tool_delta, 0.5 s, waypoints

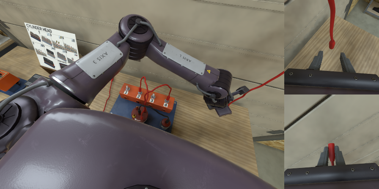R 520 71 283, 33 43 84, 76 41 -51, 16. L 402 487 190, 63 77 11, 16 1 -99, 45. Base. Camera 1517, 0 88 48, 100 0 0

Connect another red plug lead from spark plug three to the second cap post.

R501501499499501501484 L522500531499501500500 B500500500
